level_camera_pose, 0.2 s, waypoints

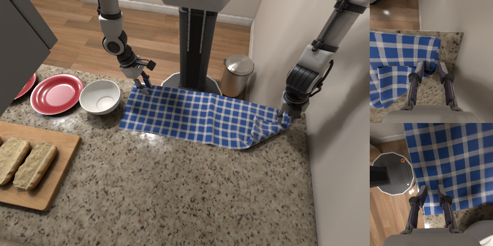R -151 612 477, 32 94 -13, -33 -2 -94, 29. L 388 591 321, 27 96 -6, 94 -27 -20, 34. Camera 632, 1 89 45, 100 -1 0
R462653369532594487467498406029 L597648330527596494594473480034

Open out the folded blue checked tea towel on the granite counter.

R463652369532594488467499406028 L597646330
